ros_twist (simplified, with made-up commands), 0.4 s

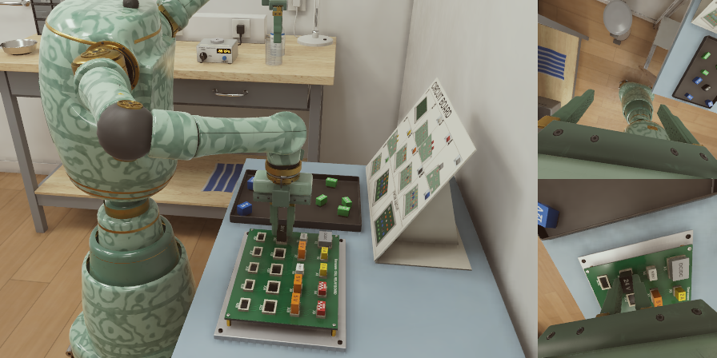R 454 -385 60, 0 -1 -100, 100 -9 0, 19. L 427 211 318, 0 0 -100, 0 -100 0, 110. Base. Camera 461 -1264 654, -3 88 -48, 100 4 0

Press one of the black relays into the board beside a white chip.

right_twist: {linear: {x: 0.001, y: -0.002, z: -0.028}, angular: {x: 0.00, y: 0.00, z: 0.00}}
right_gripper: {position: 0.000}
left_twist: {linear: {x: 0.000, y: 0.000, z: 0.000}, angular: {x: 0.00, y: 0.00, z: 0.00}}
left_gripper: {position: 0.110}
cmd_vel: {linear: {x: 0.000, y: 0.000}, angular: {z: 0.000}}
